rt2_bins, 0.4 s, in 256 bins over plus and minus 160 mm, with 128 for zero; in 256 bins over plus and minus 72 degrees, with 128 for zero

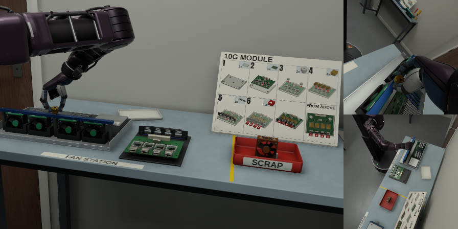R 496 -104 99, 0 -1 -100, -15 99 -1, 18, tips 12 24 104, 20 53 105, 5 57 105, -9 36 47, -18 35 42. Base. Camera -508 -592 447, 94 12 -31, 14 -99 5

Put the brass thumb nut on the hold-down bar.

0 127 131 128 128 128 68 243 128 128 128 128 128 128 128 128 128 128 128 128 128 128 128 128 128 128
